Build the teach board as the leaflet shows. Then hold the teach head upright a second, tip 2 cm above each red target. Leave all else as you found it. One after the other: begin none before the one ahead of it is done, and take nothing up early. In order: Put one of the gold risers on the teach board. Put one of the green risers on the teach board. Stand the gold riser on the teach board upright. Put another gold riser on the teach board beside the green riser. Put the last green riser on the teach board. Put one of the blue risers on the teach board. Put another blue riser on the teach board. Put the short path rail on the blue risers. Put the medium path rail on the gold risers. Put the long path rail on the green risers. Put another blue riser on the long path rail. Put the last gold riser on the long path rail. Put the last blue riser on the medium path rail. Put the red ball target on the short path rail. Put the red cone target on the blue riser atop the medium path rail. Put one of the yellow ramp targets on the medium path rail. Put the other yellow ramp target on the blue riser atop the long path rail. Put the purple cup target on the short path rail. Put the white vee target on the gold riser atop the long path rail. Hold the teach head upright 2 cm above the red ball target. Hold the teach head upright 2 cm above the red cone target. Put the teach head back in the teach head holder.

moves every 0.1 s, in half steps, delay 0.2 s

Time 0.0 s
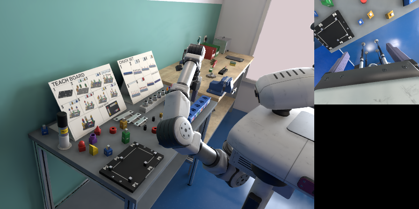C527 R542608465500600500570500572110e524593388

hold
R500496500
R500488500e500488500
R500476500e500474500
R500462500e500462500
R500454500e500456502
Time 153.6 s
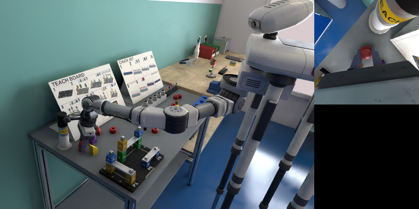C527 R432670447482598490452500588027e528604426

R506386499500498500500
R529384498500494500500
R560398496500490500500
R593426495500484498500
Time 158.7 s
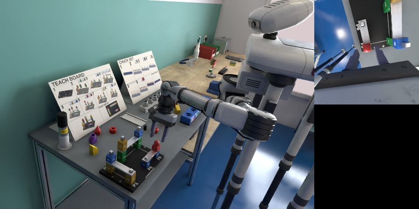C527 R517641446489598482413500550046e589580395

R382504557504548491500
R377524560506550491500
R375530559506552493500
R375530559506552493500
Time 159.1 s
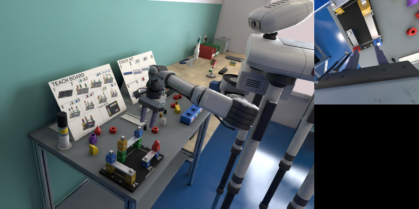C527 R503631452491599486425502566046e571577400

R375530561506552493500
R375530561504552493500
R375532559504552493500
R377536558506550493500
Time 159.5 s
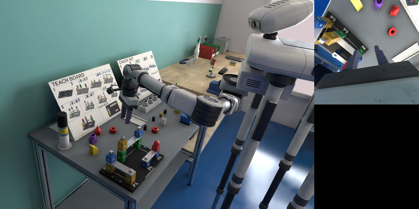C527 R475637465494600494457503590046e547583411

R380542556506548493500
R403550545503540495500
R441562526502524498500
R476556509502510502500
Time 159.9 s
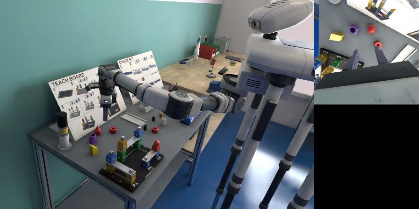C527 R450644477499600499491501600046e527590429

hold
R498508500
hold
hold
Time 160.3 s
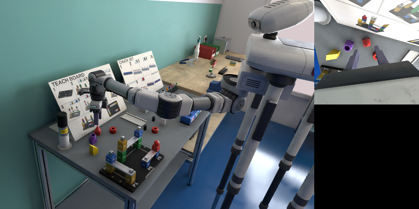C527 R443654480500600500502500600046e521596437

hold
R500532500
R498562500
R498576502498500498500
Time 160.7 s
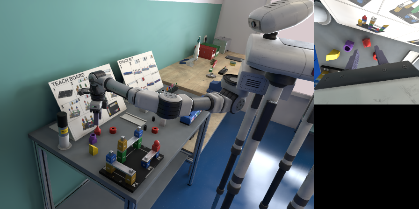C527 R442654480499600500502500600046e521596436

R498564500
R502548500
R500532498
R500516500
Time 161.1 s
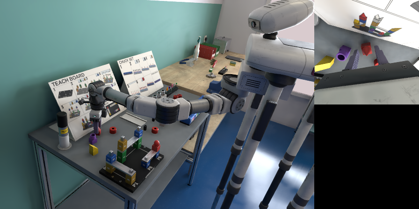C527 R442668480501600500502500600046e521602437

hold
hold
hold
R500500500500500500460
R500500500500500500460
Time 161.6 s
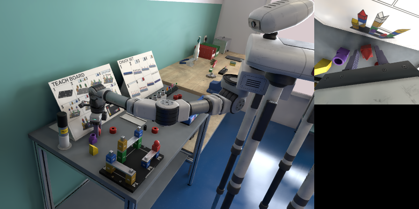C527 R442671480500600500502500600046e521604437

R500500500500500500460
hold
hold
R500500500500500500465
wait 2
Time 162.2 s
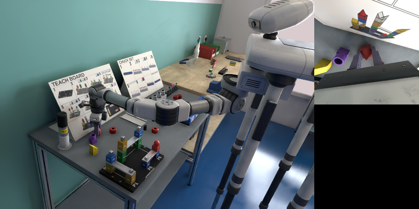C527 R442671480500600500502500600028e521604437

R500494500
R500462500
R500422500
R500384500
R506372493502496500500
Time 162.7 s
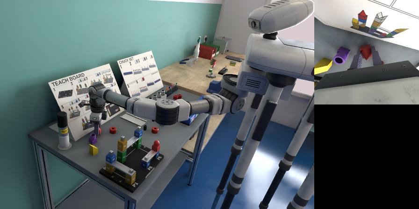C527 R442669480500600500502500600027e521603437

R518390463500482500500
R534422425500464500500
R546454399500452498500
R553476386500446498500e566490420
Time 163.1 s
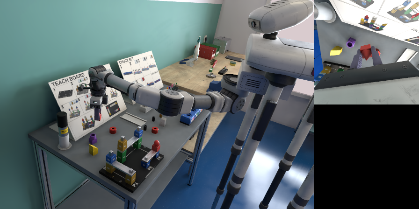C527 R444645477500600500497500600027e523591435

R554490383500444498500e572498421
R554492383500444500500e573498428
R554490383500444500500
R553490385500444500500
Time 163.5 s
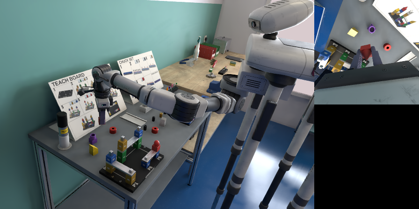C527 R454639456500600500462500592027e536588419

R553488385500444500500
R550492388500446498500
R543502405500454498500
R531514431500466500500
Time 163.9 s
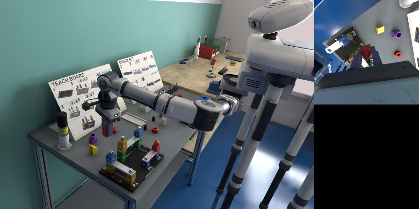C527 R465637432499600500429500570027e551586407

R518514463500482500500
hold
R500502498
hold
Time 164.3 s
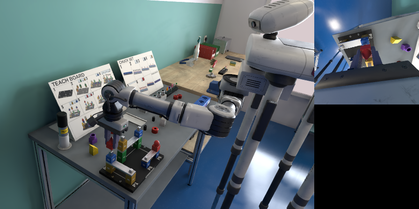C527 R472638417500600500414500550027e560587402

hold
hold
R498504498
R499508494
R499512494
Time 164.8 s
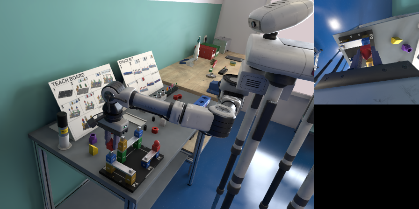C527 R472638417500600500414500550027e560587402

R501512496
R500512500
R500514500
R500516500
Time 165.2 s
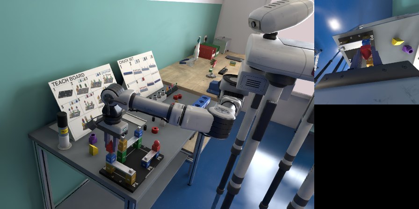C527 R472641416500600500414500550027e560588402

R500518500
R500520500
R500522500
R500520500
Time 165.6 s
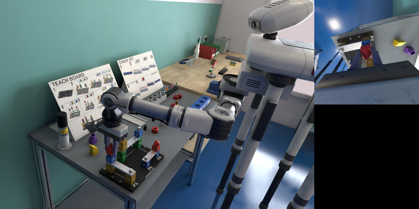C527 R472644416500600500414500550027e560589401

R500514500
R500510498
R500510498500498500500
hold
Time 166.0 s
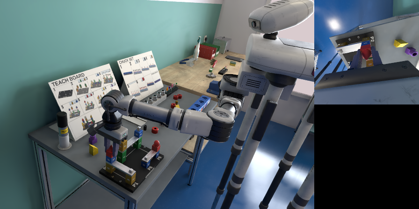C527 R472646416500600500414500550027e560591401

hold
R500510500500500500519
hold
hold
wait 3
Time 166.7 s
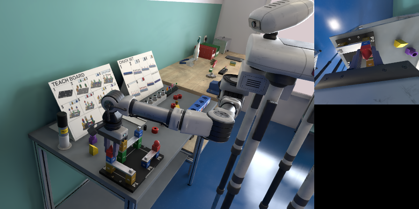C527 R472647416500600500413500550037e560591401

R500492500
R500464500
R498430502500498500500
R492410510500486500500
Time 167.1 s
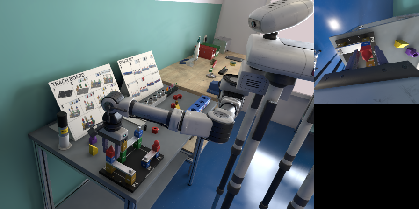C527 R472647416500600500413500550046e561591401

R483416521500472500500
R476452528500458500500
R471488533500450498500
R470512537500446498500
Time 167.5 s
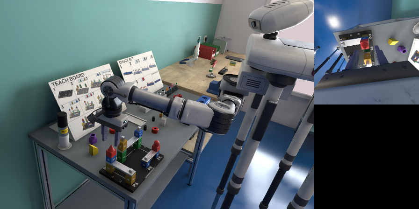C527 R470632418499600500409499541046e559583404

R467516538500446500500
R468516536500446500500
R470516537500446500500
R468516536500446500500
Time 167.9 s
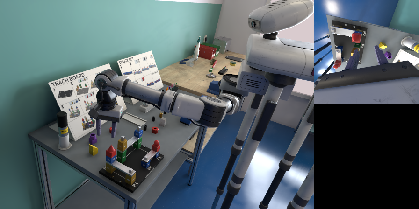C527 R464632425500600500400500506046e552582408

R468516536500446502500
R468516536500446502500
R470516537500446500500
R470518537502446500500
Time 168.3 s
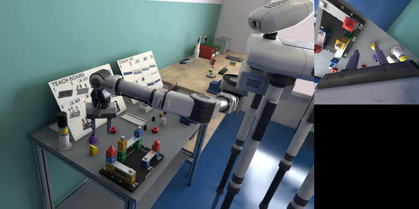C527 R458635432500600500405500468046e545582413

R468524536502446500500
R471544533500450500500
R473566529500456500500
R484574517500472502500
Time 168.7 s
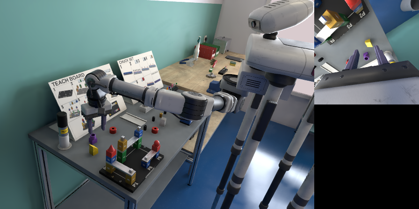C527 R451639440500600500424500435046e538583418

R494564507
R500538500500498500500
hold
R500502500
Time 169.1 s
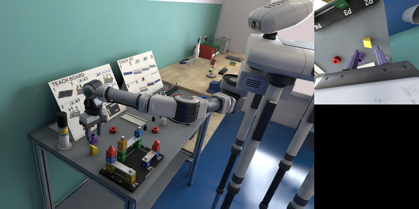C527 R448652444500600500439500420046e535589420

hold
hold
hold
R498530502500502500500
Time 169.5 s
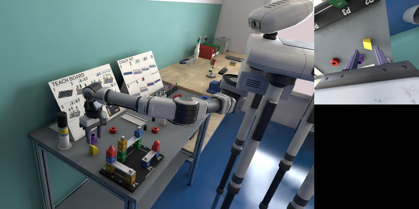C527 R448654444500600500440500420046e534590420

R496560501
R498576502500502500500
R498566502
R500548500
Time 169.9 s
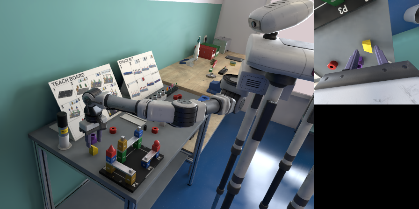C527 R448660444500600500439500421046e534593420

R500532500
R500516498
R500506500
hold
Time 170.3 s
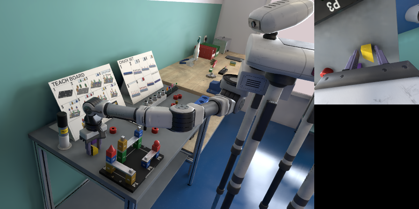C527 R447671444500600500438500421046e533599420

hold
R500500500500502500460
R500500500500502500460
R500500500500500500460
hold
R500500500500500500461
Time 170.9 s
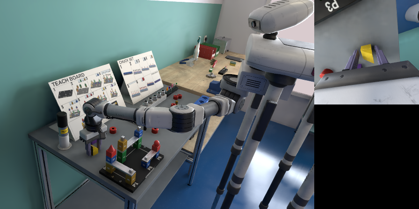C527 R447671444500600500438500422046e533599420

hold
hold
hold
R500480500
R500442500
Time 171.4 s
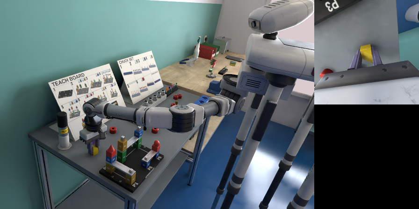C527 R447671444500600500438500422027e533599420

R500402500
R502374500
R509366494500508500500
R525372479500522500500
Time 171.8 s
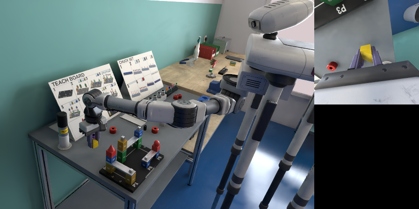C527 R447658444500600500438500422027e534594420

R543400462500538500500
R556434450500548498500
R562464448500554498500
R563480446500556498500
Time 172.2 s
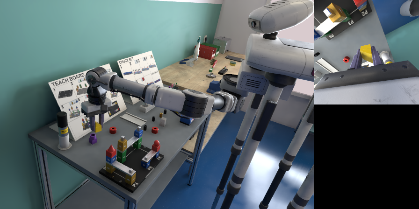C527 R453634439499600500425499434027e539581418

R563488444498556500500
R563490444498556500500
R563490444500556500500
R563488444500556498500
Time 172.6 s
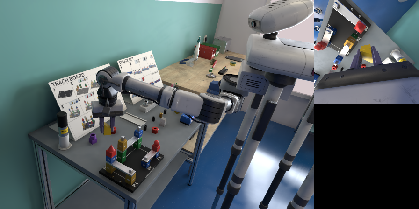C527 R466630428499600500405499468027e552579409

R563488444500556498500
R563490446500556500500
R563496446500556500500
R563508446498556500500
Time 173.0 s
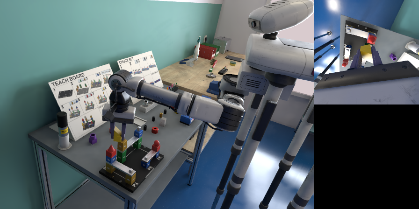C527 R479628417500600500400500507027e565580401

R556538450498550498500
R546580459500540498500
R528600473500526498500
R513590488
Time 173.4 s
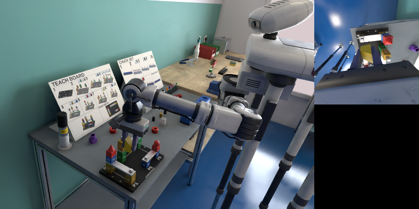C527 R491632406500600500410500543027e578583396

R502558498
R500528500
hold
hold
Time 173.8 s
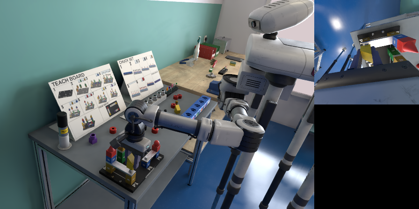C527 R494648404500600500413500550027e583592394

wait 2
R500504502
R500510502
R500514502
R500516502
R500516500
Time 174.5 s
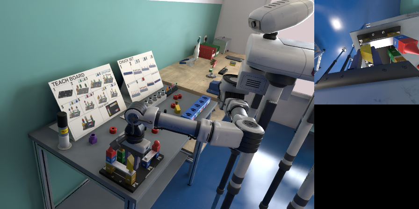C527 R494649404500600500413500550027e583593394

R500516500
R500516500
R500518500
hold
